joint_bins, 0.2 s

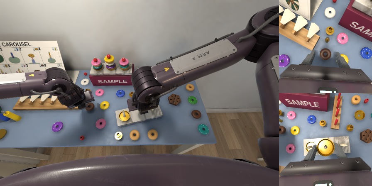R joints 102 17 -110 123 -71 -25 2, 399 -9 124, 41 9 -91, 22 -98 0, 58. L joints 102 58 -126 121 -60 -32 -10, 456 277 68, 39 15 -91, 38 -93 0, 68. Torso joints 754. Base. Head -2 56. Camera 126 -1 632, 55 -2 -83, -4 -100 0

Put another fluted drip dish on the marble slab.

125 127 125 126 130 124 126 126 128 128 128 128 128 128 128 158 128 128 128 128 128 128
